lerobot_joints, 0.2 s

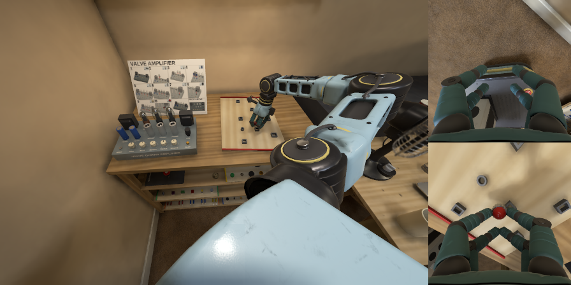R joints 62 105 -82 91 97 -70 78, 308 -612 889, 0 1 -100, -3 -100 -1, 21, tips 18 -19 130, 19 18 131, -19 7 127, -19 -7 127. L joints -1 30 -88 41 -151 13 50, 51 314 420, -10 1 -99, 98 -17 -10, 40, tips 19 28 131, 19 -28 131, -19 -28 131, -19 27 131. Torso joints 703. Base. Head -47 50. Camera 106 -67 1398, 43 -46 -77, -73 -68 0
{"right_j1.pos": 61.6, "right_j2.pos": 104.9, "right_j3.pos": -82.3, "right_j4.pos": 91.3, "right_j5.pos": 97.0, "right_j6.pos": -70.0, "right_j7.pos": 77.5, "right_grip.pos": 19, "right_thumb_x.pos": 18.1, "right_thumb_y.pos": -18.8, "right_thumb_z.pos": 129.8, "right_index_x.pos": 18.6, "right_index_y.pos": 18.1, "right_index_z.pos": 130.6, "right_middle_x.pos": -18.6, "right_middle_y.pos": 6.6, "right_middle_z.pos": 127.1, "right_ring_x.pos": -18.6, "right_ring_y.pos": -6.7, "right_ring_z.pos": 127.0, "left_j1.pos": -0.6, "left_j2.pos": 29.9, "left_j3.pos": -87.6, "left_j4.pos": 41.2, "left_j5.pos": -150.9, "left_j6.pos": 12.9, "left_j7.pos": 49.6, "left_grip.pos": 36, "left_thumb_x.pos": 18.6, "left_thumb_y.pos": 28.1, "left_thumb_z.pos": 131.3, "left_index_x.pos": 18.6, "left_index_y.pos": -28.3, "left_index_z.pos": 131.3, "left_middle_x.pos": -18.6, "left_middle_y.pos": -27.6, "left_middle_z.pos": 131.4, "left_ring_x.pos": -18.6, "left_ring_y.pos": 27.5, "left_ring_z.pos": 131.4, "t1.pos": 703.2, "forward.pos": 0.0, "left.pos": 0.0, "turn_left.pos": 0.0, "pan.pos": -47.1, "tilt.pos": 50.1}

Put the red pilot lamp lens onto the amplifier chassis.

{"right_j1.pos": 61.6, "right_j2.pos": 105.1, "right_j3.pos": -82.3, "right_j4.pos": 91.7, "right_j5.pos": 96.9, "right_j6.pos": -69.9, "right_j7.pos": 77.7, "right_grip.pos": 6, "right_thumb_x.pos": 18.1, "right_thumb_y.pos": -10.5, "right_thumb_z.pos": 127.0, "right_index_x.pos": 18.6, "right_index_y.pos": 3.3, "right_index_z.pos": 125.5, "right_middle_x.pos": -18.6, "right_middle_y.pos": 3.8, "right_middle_z.pos": 126.0, "right_ring_x.pos": -18.6, "right_ring_y.pos": -3.9, "right_ring_z.pos": 125.9, "left_j1.pos": -0.7, "left_j2.pos": 29.9, "left_j3.pos": -87.6, "left_j4.pos": 41.1, "left_j5.pos": -151.0, "left_j6.pos": 12.7, "left_j7.pos": 49.6, "left_grip.pos": 36, "left_thumb_x.pos": 18.6, "left_thumb_y.pos": 28.2, "left_thumb_z.pos": 131.3, "left_index_x.pos": 18.6, "left_index_y.pos": -27.9, "left_index_z.pos": 131.6, "left_middle_x.pos": -18.6, "left_middle_y.pos": -28.1, "left_middle_z.pos": 131.6, "left_ring_x.pos": -18.6, "left_ring_y.pos": 28.0, "left_ring_z.pos": 131.7, "t1.pos": 703.2, "forward.pos": -16.8, "left.pos": 41.0, "turn_left.pos": 3.8, "pan.pos": -47.1, "tilt.pos": 50.1}
